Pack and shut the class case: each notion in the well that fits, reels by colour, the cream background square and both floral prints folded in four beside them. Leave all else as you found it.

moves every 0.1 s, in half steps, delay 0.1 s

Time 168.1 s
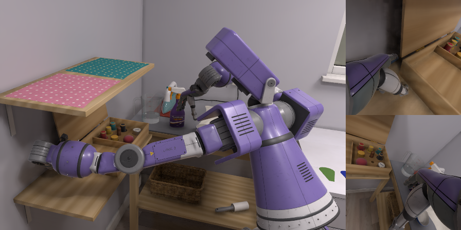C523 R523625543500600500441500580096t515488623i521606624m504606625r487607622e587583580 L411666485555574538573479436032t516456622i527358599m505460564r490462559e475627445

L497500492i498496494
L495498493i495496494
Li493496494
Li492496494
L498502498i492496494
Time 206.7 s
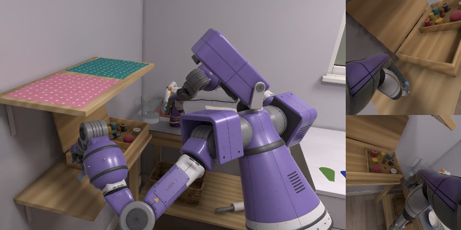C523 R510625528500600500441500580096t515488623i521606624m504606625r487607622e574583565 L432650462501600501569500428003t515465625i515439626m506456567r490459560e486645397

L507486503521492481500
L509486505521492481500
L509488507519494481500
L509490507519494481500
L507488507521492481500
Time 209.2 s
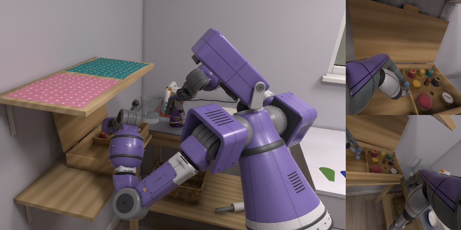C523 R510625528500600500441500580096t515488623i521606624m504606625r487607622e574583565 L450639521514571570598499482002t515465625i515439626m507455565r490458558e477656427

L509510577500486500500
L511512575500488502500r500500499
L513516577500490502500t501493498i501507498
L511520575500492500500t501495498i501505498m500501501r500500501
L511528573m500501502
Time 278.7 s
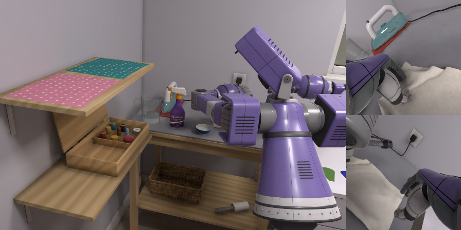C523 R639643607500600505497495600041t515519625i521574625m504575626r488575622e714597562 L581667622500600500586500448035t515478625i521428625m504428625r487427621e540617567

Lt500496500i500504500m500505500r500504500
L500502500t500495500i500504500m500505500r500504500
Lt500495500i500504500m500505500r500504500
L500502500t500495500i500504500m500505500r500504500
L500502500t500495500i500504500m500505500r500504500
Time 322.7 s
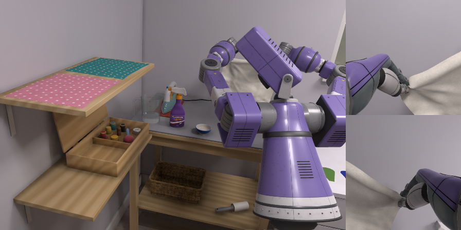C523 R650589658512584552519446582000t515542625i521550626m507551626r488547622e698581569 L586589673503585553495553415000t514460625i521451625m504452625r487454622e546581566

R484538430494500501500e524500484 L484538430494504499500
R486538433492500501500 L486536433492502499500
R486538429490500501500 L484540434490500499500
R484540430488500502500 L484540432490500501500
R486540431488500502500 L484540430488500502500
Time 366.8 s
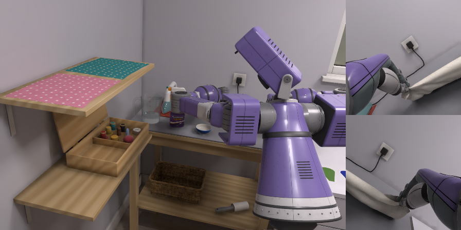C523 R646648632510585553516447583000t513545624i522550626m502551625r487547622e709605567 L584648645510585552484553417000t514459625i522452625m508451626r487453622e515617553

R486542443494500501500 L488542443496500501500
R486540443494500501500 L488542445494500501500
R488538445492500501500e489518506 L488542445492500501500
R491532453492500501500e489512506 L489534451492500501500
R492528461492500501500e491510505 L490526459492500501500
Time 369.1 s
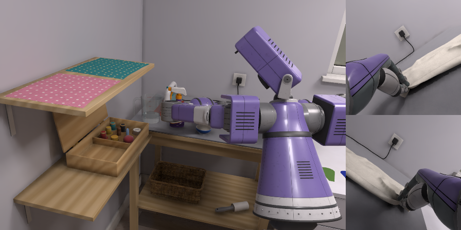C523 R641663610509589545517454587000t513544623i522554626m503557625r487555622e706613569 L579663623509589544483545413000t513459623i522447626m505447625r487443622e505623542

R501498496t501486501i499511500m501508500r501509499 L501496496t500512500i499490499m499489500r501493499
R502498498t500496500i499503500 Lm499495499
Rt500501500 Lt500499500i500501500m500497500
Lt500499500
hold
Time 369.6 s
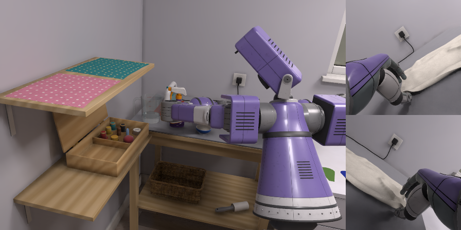C523 R641663609509589545517454587035t515522624i521571625m504571625r488572621e706613569 L579662622509589544483545413035t515478624i521428625m504429625r488429622e505623542

R500498500 L502500500498500502500
R498490498496500501500 L502494498496500503500
R497482496492500501500 L499486496494500501500
R496472501486498502500 L497476496490500501500
R497464507480494503500 L500470498486502504500e502460512
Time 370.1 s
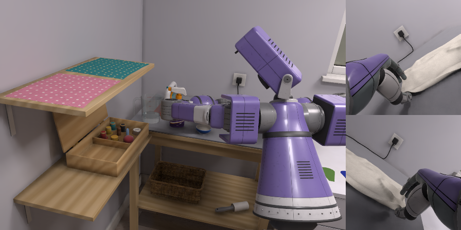C523 R640660609508591541517458589035t515522624i521571625m504571625r488572621e706612569 L579661622508591541482542411034t515478624i521429625m504429625r488429622e505621542

R500462514476488504500 L505468503482504505500
R503464520476482504500 L507472507481508505500
R504468526476478504500 L511474508481512505500
R502470530478476501500 L511474508481514505500
R503472532484472500500 L513474508482516505500
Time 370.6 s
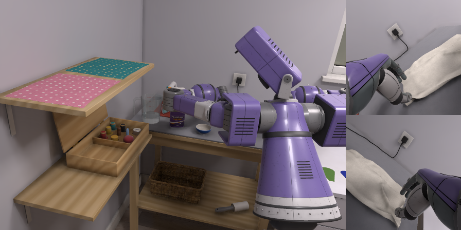C523 R640652613502598522504478598034t515522624i521571625m504571625r488572621e713604564 L581653622506596526474527407034t515478624i521429625m504429625r488429622e507611546

R501474534486470500500e518478483 L516474510484518504500
R501476534488470500500 L516474510486518504500
R501478534490470499500 L514476510486518504500
R501480534494470499500 L514476512488520504500
R501484534494468499500 L516478512491522505500e521478517
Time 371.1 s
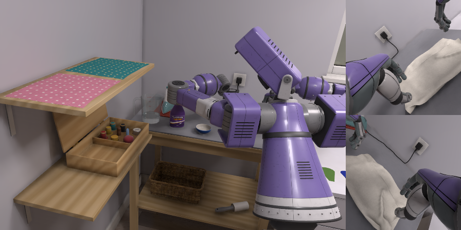C523 R640645621498600510477490597034t515522624i521571625m504571625r488572621e716599560 L585647624505599511458512410034t515478624i521429625m504429625r488429622e511604551

R501486532494468499500 L516480512493522505500e518480513
R502488530496470499500 L514484510494520503500e516486512
R502490526498474500500 L511488508496518503500
R501494520498480500500 L511492504496516503500
R500496516500484500500 L509490505498512502500
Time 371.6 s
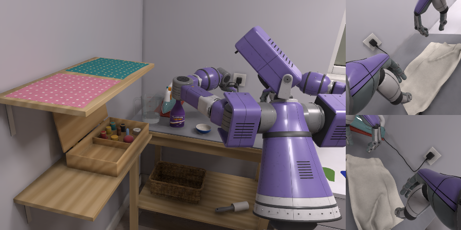C523 R641642629497600505453495588034t515522624i521571625m504571625r488572621e715598561 L588643627503600505442506419034t515478624i521429625m504429625r488429622e516600555

R499500510500490498500 L505496503498506500500
R499500506 L502498502500502500500
R498500502500498500500
hold
hold
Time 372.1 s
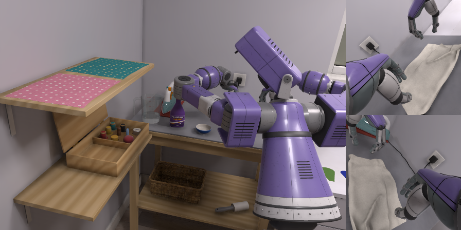C523 R641642631497600504447495584034t515522624i521571625m504571625r488572621e714598562 L589642627503600504438505421034t515478624i521429625m504429625r488429622e518600556

R496500503500498500500t500497500i500503500m500503500r500503500 L502500500500504500500t500503500i500497500m500497500r500497500
R493502507500492500500t500492500i500509500m500509500r500509500 L504502499500510500500t500508500i500492500m500492500r500491500
R488504514500486500500t500489500i500512500m500511500r500512500 L510504497498518500500t500512500i500489500m500489500r500488500
R485506518500482500500i500509500 L513508494498522500500
R481508521500478500500m500504500 L517510491500526500500
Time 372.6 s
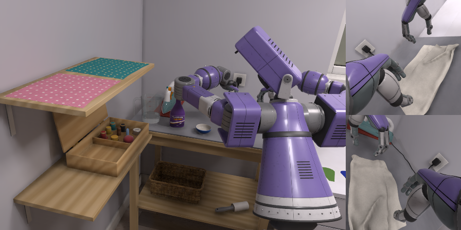C523 R639642633497600504441495580052t515514624i521581626m504581625r488581621e713599563 L591642627503600503431504427052t515486625i521420626m504420625r487419622e518601557

R477510524500474498500 L519510491500532500500
R473512524500472498500 L521512491498534500500
R473512524498474500500 L521514491498532500500
R475514524498474500500 L523516491500532502500
R475516522500474500500e461508526 L521516491500532502500
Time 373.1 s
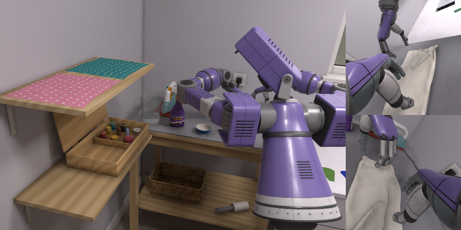C523 R632645639497600502423497564057t515511624i521583626m504583625r488584621e705601570 L596645624503600501413503450058t515490624i521417625m504417625r487416622e522605559

R475520522500474498500 L523516491498532500500
R475520522500474498500 L521518493498532500500
R473524520500474498500 L523520493500532502500
R471522521502474498500 L523518493500532502500
R470522517502474498500 L525518494500532502500
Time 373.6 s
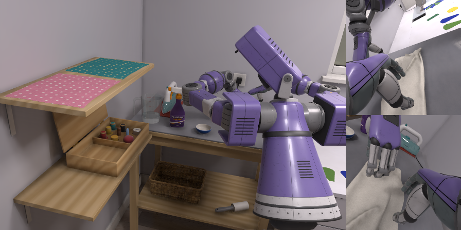C523 R625651645498600500410498543057t515511624i521583626m504583625r488584621e694605576 L602650622502600501403502478058t515490624i521417625m504417625r487416622e529609563

R470524515500474498500 L527520494500534500500e539506520
R472526516500476498500 L526522496500532502500e539506517
R474530514500478498500 L525526494500532502500
R479532511500484500500 L525536494498528502500
R487538506500488500500 L521542495498522502500
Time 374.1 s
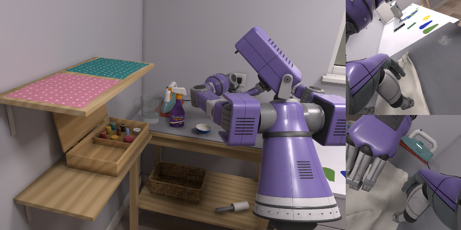C523 R618657649499600500403500523057t515511624i521583626m504583625r488584621e678610582 L609656620501600500400501508058t515490624i521417625m504417625r487416622e539612567

R493536505500492498500 L514540498500514502500
R496528503 L506532499502508502500
R498518500 L500524500
R500514500 L500516500500500500500
L500508500
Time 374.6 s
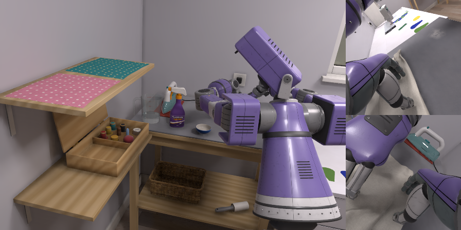C523 R616665650500600500402500518057t515511624i521583626m504583625r488584621e672614583 L611665620499600500402499518058t515490624i521417625m504417625r487416622e545617569

L500504500
hold
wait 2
R500506500 L500504500
R500510500 L500510500
R500510500 L500510500
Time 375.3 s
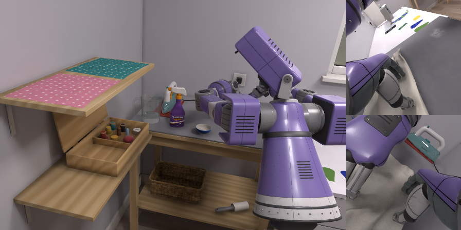C523 R616666650500600500402500518057t515511624i521583626m504583625r488584621e672615583 L611666620500600500401500517058t515490624i521417625m504417625r487416622e545618569

R500506500 L500506500
R500504500 L500504500
R500504500
R500506500 Li500499500
Lm499499500
Rm500501500
hold
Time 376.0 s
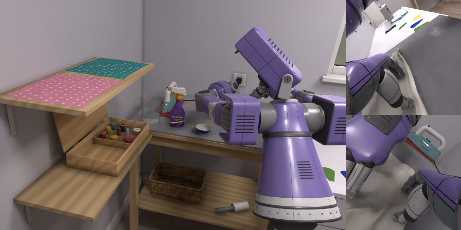C523 R616667650500600500402500518057t515511624i521583625m504583625r488584621e672616583 L611667620500600500401500517058t515490624i521417625m504417625r487416622e545619569

Lm500499501
hold
Rt500503500i500497500m500498500r500497500 Lt500497500i500502500m500502501r500503500
Rt500506500i500495500m500495500r500495500 Lt500495500i500505500m500505500r500505500
Lt500495500r500505500
Ri500495500m500495500r500495500 Lt500495500i500505500m500505500r500505500
R502506500t500504500i500495500m500496500r500495500 Lt500496500i500505500m500505500r500505500
Rt500504500i500495500m500496500r500495500 Lt500496500i500505500m500505500r500505500
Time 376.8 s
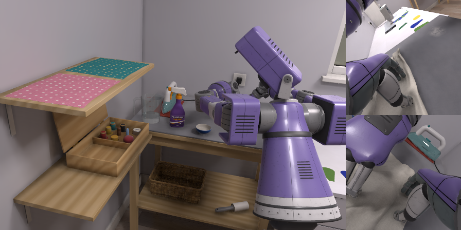C523 R616667650500600500402500518048t515515624i521578626m504578625r488578621e672616583 L611667620500600500401500517048t515485624i521422625m504422625r488422622e545619569

Rt500504500i500495500m500496500r500495500 Lt500496500i500505500m500505500r500505500
Rt500504500i500494500m500496500r500495500 Lt500496500i500505500m500505500r500505500
Rt500504500m500496500r500496500 Lt500496500i500505500m500505500r500505500
Rt500504500i500494500m500496500r500496500 Lt500495500i500505500m500505500r500505500
Rt500504500i500494500m500496500r500496500 Lt500495500i500505500m500505500r500505500
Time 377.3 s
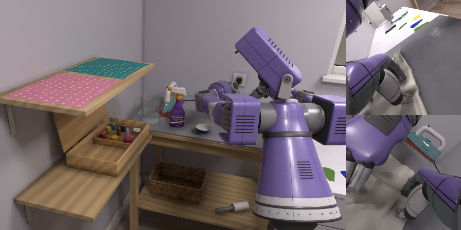C523 R616667650500600500402500518037t515520624i521572626m504571625r488571621e672616583 L611667620500600500401500517035t515480625i521429625m504430625r488430622e545619569

Rt500504500i500494500m500496500r500496500 Lt500495500i500505500m500505500r500505500
Rt500504500i500494500m500496500r500496500 Lt500495500i500505500m500505500r500505500
Rt500504500i500494500m500496500r500496500 Lt500495500i500505500m500505500r500505500
Rt500504500i500494499m500496500r500496500 Lt500495500i500505500m500505500r500505500
Rt500505500i500493499m500496500r500496500 Lt500494500i500505500m500505500r500505500
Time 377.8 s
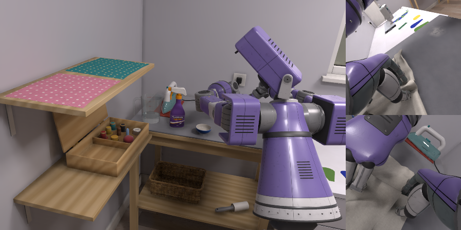C523 R616667650500600500402500518024t515526624i521564626m504565625r488564621e672616583 L611667620500600500401500517021t515473625i521436625m504438625r488438622e545619569

Rt500505500i500494500m500496500r500496500 Lt500495500i500505500m500505500r500505500
Rt500505500m500496500r500496500 Lt500494500i500505500m500505500r500505500
Rt500505500i500496500m500496500r500496500 Lt500494500i500505500m500505500r500505500
Rt500505500i500494500m500496500r500496500 Lt500494500i500505500m500505500r500505500
Rt500505500m500496500r500496500 Lt500494500i500506500m500505500r500505500
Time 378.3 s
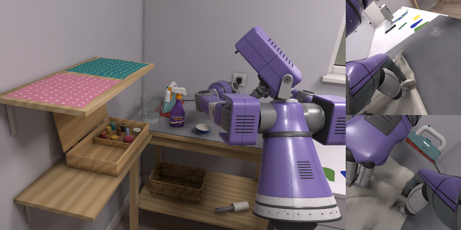C523 R616667650500600500402500518011t515532625i521556625m504559625r488558621e672616583 L611667620500600500401500517005t515465625i521444626m504445625r488446622e545619569

Rt500505500i500494500m500496500r500496500 Lt500494500i500506500m500505500r500505500
Rt500505500i500494499m500496500r500495500 Lt500493499i500507499m500506500r500505500
Rt500505500i500494499m500495500r500495500 Li500504499m500502499
Rt500506500m500495500r500495500 Lt502478492i499512495m501506496
Rm500495500r500495500 Lt504465484i498519491m501510494
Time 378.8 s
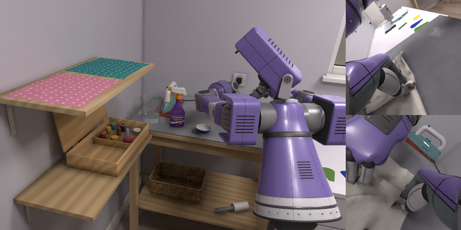C523 R617667650500600500402500518000t515536625i521550626m504552625r488551622e672615583 L611667620500600500401500517000t515464626i521448626m504449626r487452622e545619569

Rt500502499m500495500 Lt505458478i498523488m501513493
Rt501513496i499494498m500498499
Rt502527489i498486494m500495496 L500506500
Rt504539481i498479490m501492494 Li497523489m497512494
Rt505539479i499476488
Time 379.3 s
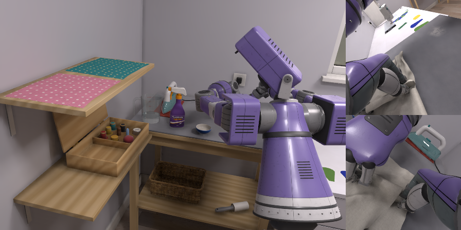C523 R616667649500600500402500518000t514539625i518552626m504549625r488547622e672615583 L611667620500600500401500517000t516462626i521449626m509449626r487452622e545619569

hold
hold
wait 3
R502488502500500502500 L498486500498500498500
R502468502 L498466502497500496500
R502452502503500504500 L498452502499500494500
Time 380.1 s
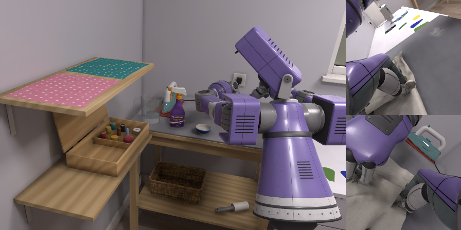C523 R616667649500600500402500518000t516541624i521552626m507550625r488547622e672615582 L611666620500600500402500517000t516463626i522449626m509449626r487452622e545618569

R502450500503498506500 L498450498
R502454500501498506500 L498452498499500496500
R502458500501500504500 L498456498499500496500
R502472500 L498474498499500496500
L500488498
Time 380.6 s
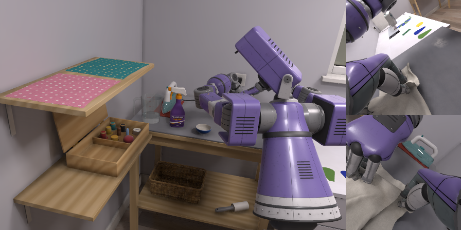C523 R617654650496600501402495517000t516541624i521552626m507550625r488547622e675611582 L611654620504600499402504517000t516463626i522449626m509449626r487452622e544614569

hold
hold
L500502500
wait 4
R500492500500500502500 L500492498500500498500
R500482502501500506500 L500484498497500496500
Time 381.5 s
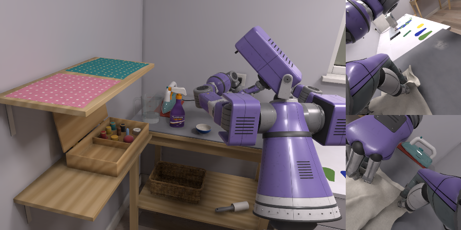C523 R617653649495600501402495517000t516541624i521552626m507550625r488547622e676610582 L611652620505600499402505517000t516463626i522449626m509449626r487452622e543614569

R502472500501500508500 L500474500497498492500
R502464500501500510500 L500466500499498490500e490488498
R502456500502498512500 L498458498498498486500e483486494
R502452498500498516500 L497452496498498484500
R504450497501498518500e518488495 L497448496497498482500
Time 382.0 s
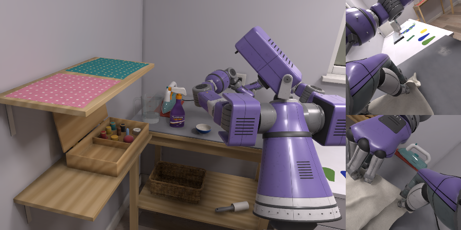C523 R617645649488599502402488517000t516541624i521552626m507550625r488547622e678609582 L611645619513599497402513516000t516463626i522449626m509449626r487452622e542611568

R504452497503498518500e519488495 L499452496497498482500
R503450495503498518500 L501452494497498482500
R503450493503498520500 L501452490497498480500
R503450492503496522500 L500452488497496478500
R504452487501496522500 L502454484497496478500
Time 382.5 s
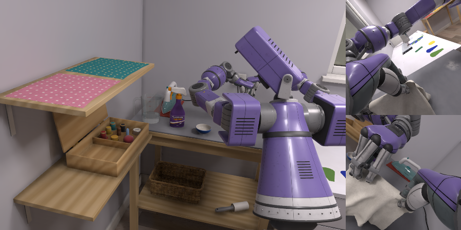C523 R617632648472596504405471514000t516541624i521552626m507550625r488547622e683607581 L612631618529596496406530514000t516463626i522449626m509449626r487452622e538610567

R506454483501496522500 L503458477497494478500
R507456479504494524500 L504460473496494476500
R508460473504492524500 L507464467496492476500
R507464467502492524500 L511470462496492476500e460520478
R509468462502490524500 L512474458497492478500
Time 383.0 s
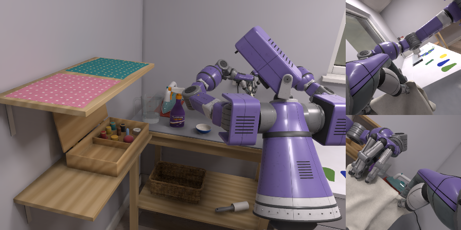C523 R617620643453588505413452508000t516541624i521552626m507550625r488547622e690609578 L613619612548587496413549508000t516463626i522449626m509449626r487451622e530614563

R510476460501490522500e536516483 L512480458497490480500
R511484464499490518500e530516483 L513486462500492484500
R508492471498492514500 L511490468500494488500
R505494479499494510500 L509494476499494490500
R504496485499496506500 L506498485
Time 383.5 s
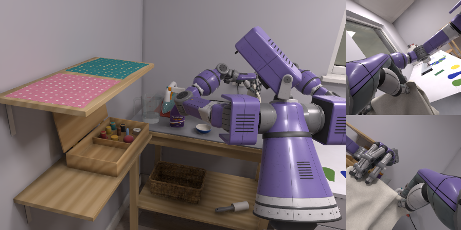C523 R618613633438578501422438501000t516541624i521552626m507550625r488547622e698614574 L617614603562579499421562501000t516463626i522449626m509449626r487451622e521619558

L503500492
R500502498500500502500 L502502498500500498500
hold
hold
hold
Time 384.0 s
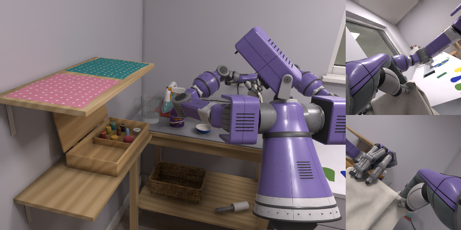C523 R619613631435576500424435500000t516541624i521552626m507550625r488547622e700616573 L618614601564577500423564500000t516463626i522449626m509449626r487452622e520621556

L500500498
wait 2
L500500500
B500500501
B499500505
B497501513
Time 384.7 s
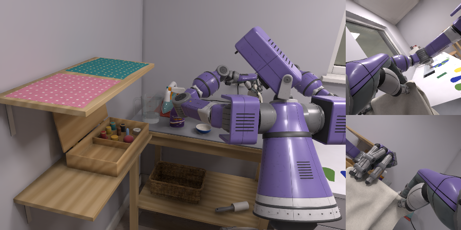C523 R618613631435576500424435500000t516541624i521552626m507550625r488547622e700616573 L617614601564577500423564499000t516463626i522449626m509449626r487452622e520621556

R500498500 B496502522
B494502530
B493502537
B491502545
B490503553
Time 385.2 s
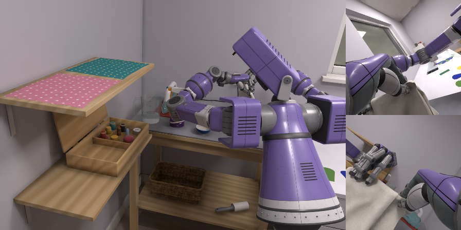C523 R603613628436576493424435492000t516541624i521552626m507550625r488547622e691616577 L605614597564577507424564492000t515463626i522449626m509449626r487452622e513621545

B488504560
B487504565
B486504569
B486504573
B485504578
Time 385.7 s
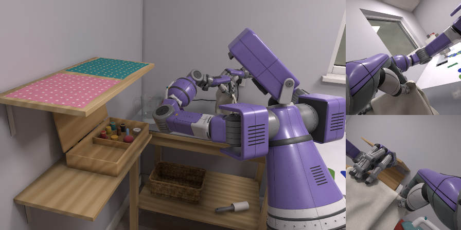C523 R568613614439576478428435475000t516541624i521551626m507550625r488547622e667616585 L577614585561577521428564474000t515462626i522449626m509449626r487452622e500621514

B484504581
B483504584
B483504585
B484504584
B484504585
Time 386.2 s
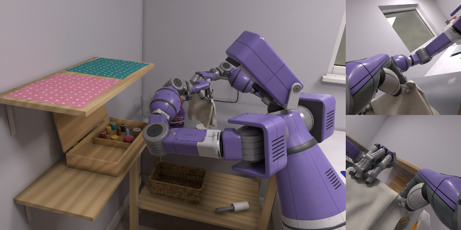C523 R530613584448576461439435455000t515541624i521551626m507550625r488547622e633616587 L547614560551577539439564454000t515462626i522449626m509449626r487452622e495621470

Rt505536480 B484505584
B484505582
B484504577
B485504574
B486504570
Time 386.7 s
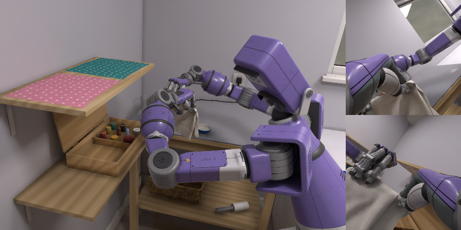C523 R502613545462576447455435438000t515541624i521551626m507550625r488547622e599616579 L526614527538577552456564438000t515462626i522449626m509449626r487452622e503621426

B488503563
B489503558
B490503552
B491503544
B493502538
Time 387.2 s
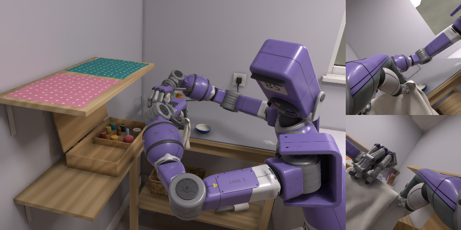C523 R490613513475576441470435430000t515541624i521551626m507550625r488547622e576616566 L517614500525577559470564429000t515462626i522449626m509449626r487452622e518621395

B494502530
B496501521
B498501512
hold
hold
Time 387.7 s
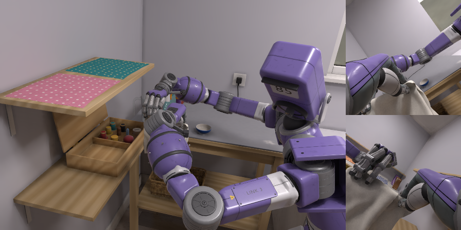C523 R487613500480576439476435428000t515541624i521551626m507550625r488547622e568616559 L515614489520577561476564427000t515462626i522449626m509449626r487452622e526621383

hold
hold
hold
hold
R500500500 L500500500
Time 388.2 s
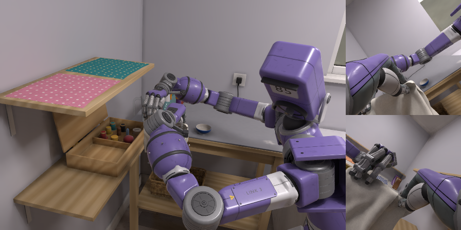C523 R487613500480576439476435428000t515541624i521551626m507550625r488547622e568616559 L515614489520577561476564427000t515462626i522449626m509449626r487452622e526621382

hold
hold
hold
hold
hold
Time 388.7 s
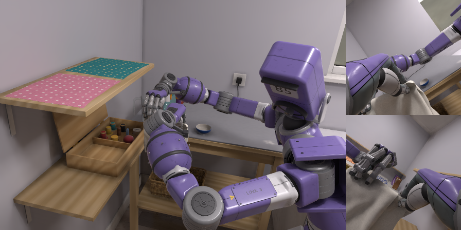C523 R487613500480576439476435428000t515541624i521551626m507550625r488547622e568616559 L515614489520577561476564427000t515462626i522449626m509449626r487452622e526621383

hold
hold
hold
hold
hold
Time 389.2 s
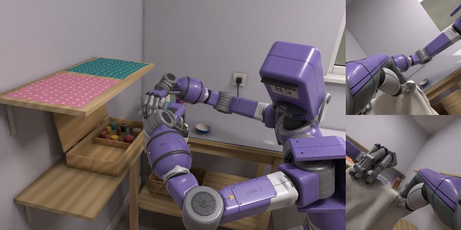C523 R487613500480576439476435428000t515541624i521551626m507550625r488547622e568616559 L515614489520577561476564427000t515462626i522449626m509449626r487452622e526621383

hold
hold
hold
hold
hold
R498502488 L501502490
